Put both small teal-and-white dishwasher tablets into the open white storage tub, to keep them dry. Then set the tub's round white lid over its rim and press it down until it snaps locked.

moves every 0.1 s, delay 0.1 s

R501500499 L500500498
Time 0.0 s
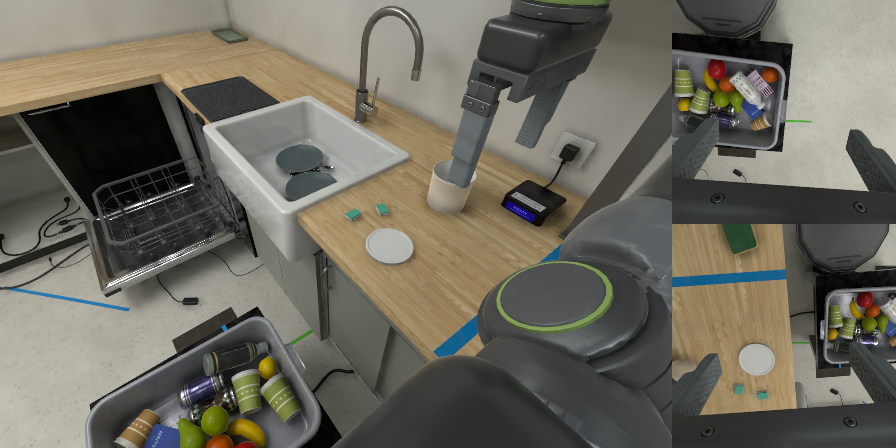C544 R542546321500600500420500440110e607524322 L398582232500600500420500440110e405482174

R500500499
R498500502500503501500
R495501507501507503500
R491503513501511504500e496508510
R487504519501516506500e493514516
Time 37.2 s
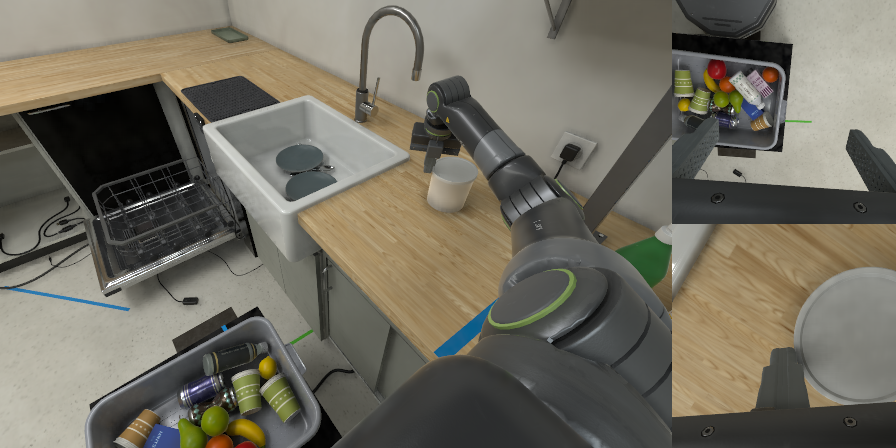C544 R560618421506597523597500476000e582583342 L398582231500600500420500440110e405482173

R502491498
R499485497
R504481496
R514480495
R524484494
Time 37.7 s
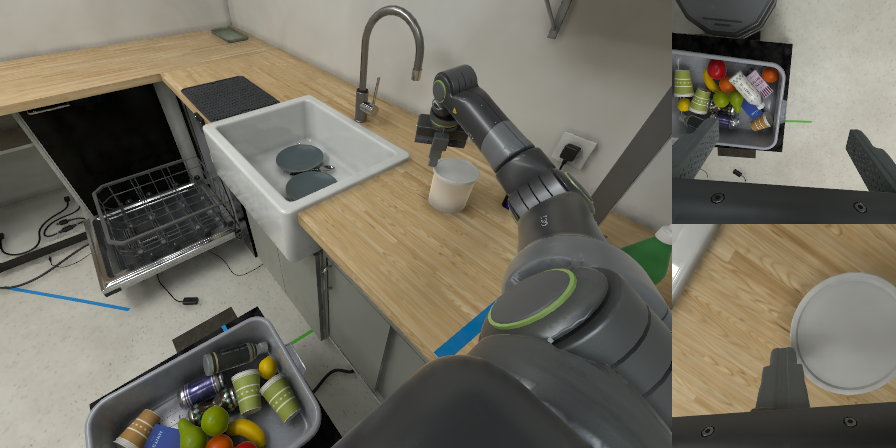C544 R563611420506597523597500476000e586579342 L398582231500600500420500440110e405482173

R529489492
R527493492
R521495494
R512496496
hold
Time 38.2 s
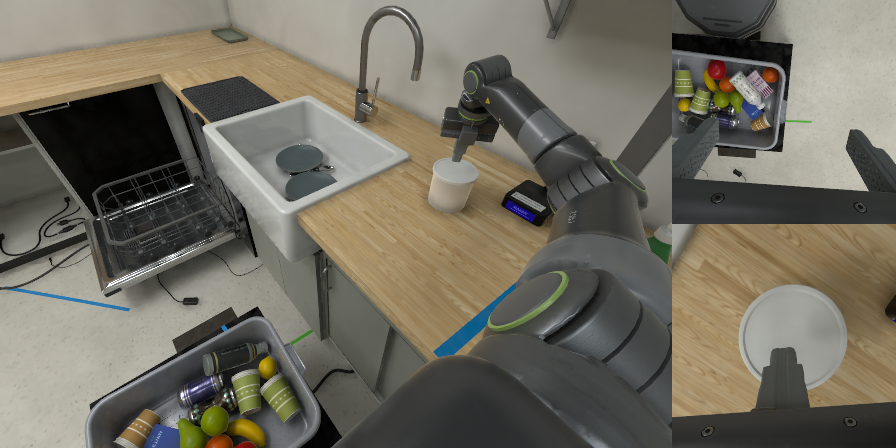C544 R575608418506597523597500476000e595572338 L398581231500600500420500440110e404482173

hold
R499499499
R500500499500500500540
R502502501500500500540
R503505503500500500540
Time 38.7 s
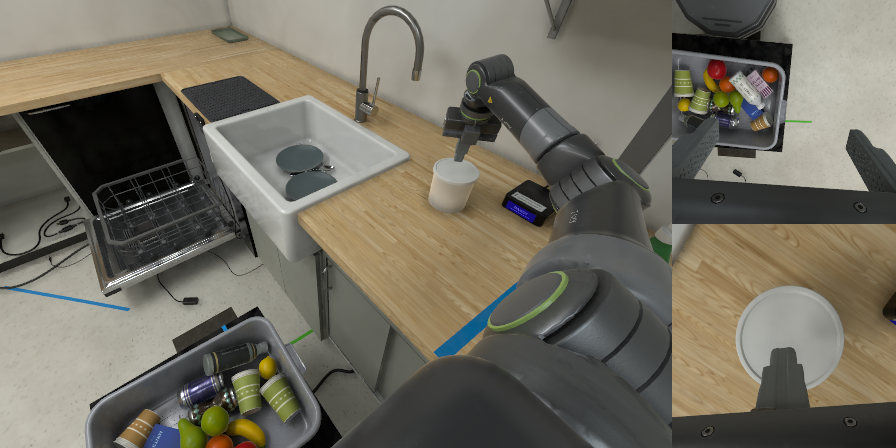C544 R576608419506597523597500476000e594572338 L398582231500600500420500440110e405482173

R503508504500500500540
R504509504501500500540
R503507503
R502507502
R502507501
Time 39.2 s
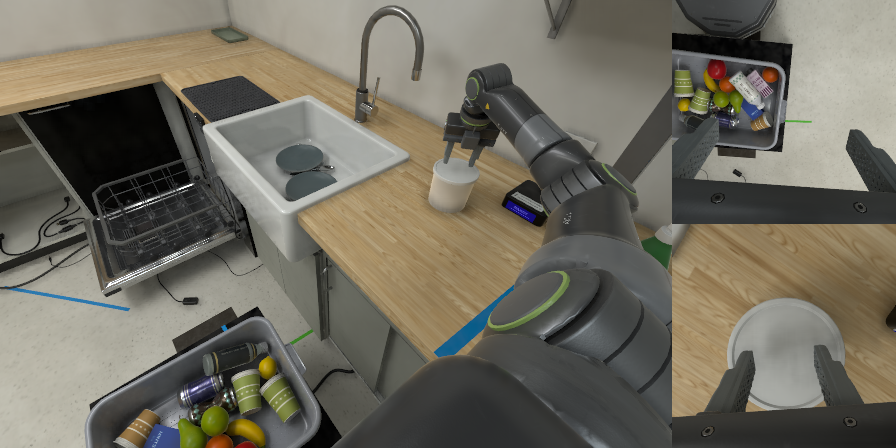C544 R578613421505597524597500476050e592575339 L398582231500600500420500440110e405482173

R502508500
R501508499
R500508499
R500509499
R500513499
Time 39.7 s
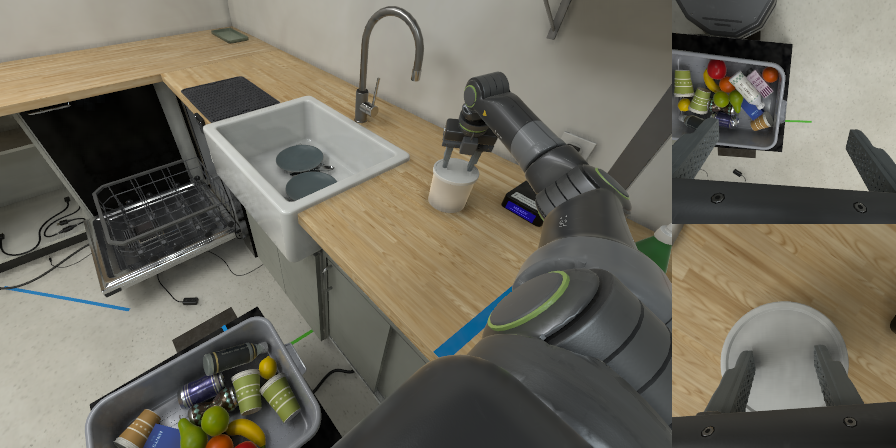C544 R578616423506597525597500476050e592577339 L398582232500600500420500440110e405482174

R500515499
R500516499
hold
hold
R500507499498500501540
R500497499498500501540
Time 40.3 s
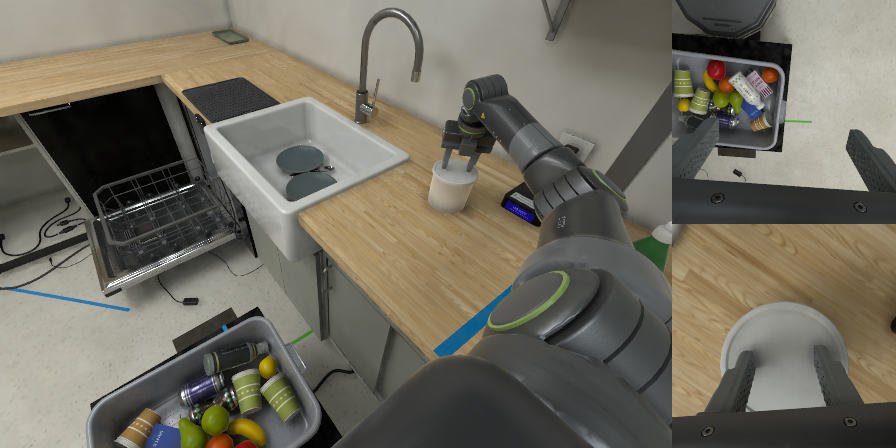C544 R578617423506597525597500476050e591577340 L398582232500600500420500440110e405482175

R500484497499500500540
R500469493500500500540
R499460488500500500540
R499458487500500500540
R498465490500500500533
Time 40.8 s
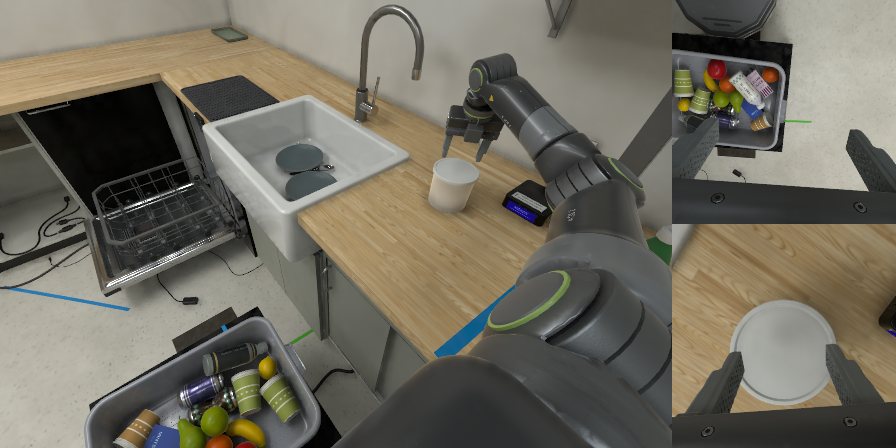C544 R578604419506597524597500476085e595568338 L398581231500600500420500440110e404482173

R498476493
R499488497
R500496498
R500499498
hold
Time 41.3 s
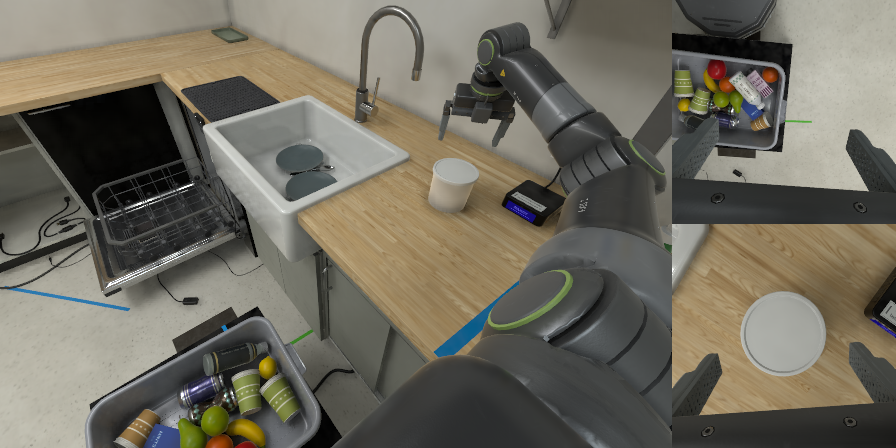C544 R577595417506597523597500476110e596565338 L398581231500600500420500440110e405482173

hold
hold
hold
hold
hold
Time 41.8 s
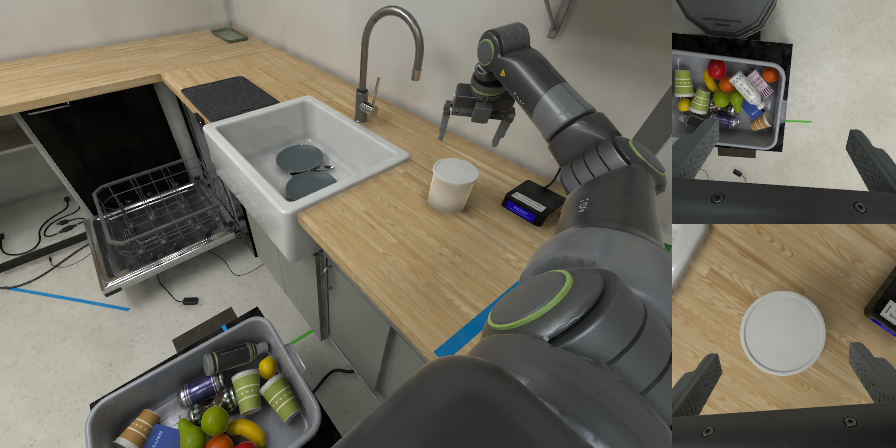C544 R577595417506597523597500476110e596565338 L398582231500600500420500440110e405482173

hold
hold
hold
hold
hold
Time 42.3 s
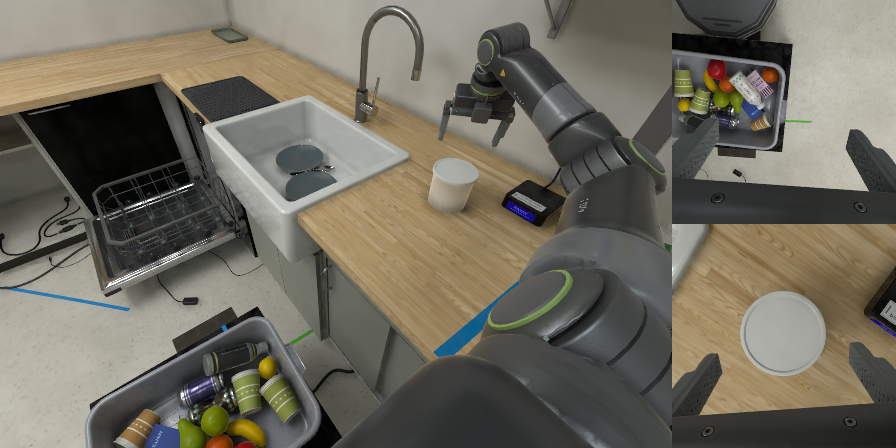C544 R577595417506597523597500476110e596565339 L398582231500600500420500440110e405482173

hold
hold
hold
hold
hold
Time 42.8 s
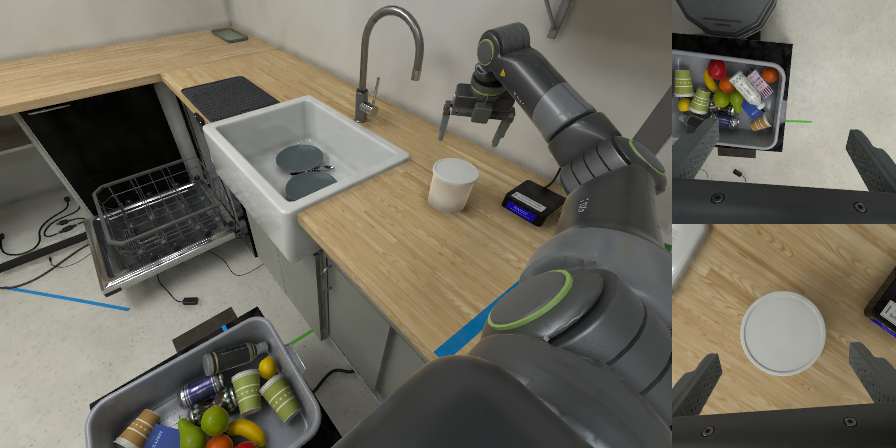C544 R577595417506597523597500476110e596565338 L398582231500600500420500440110e405482173

done
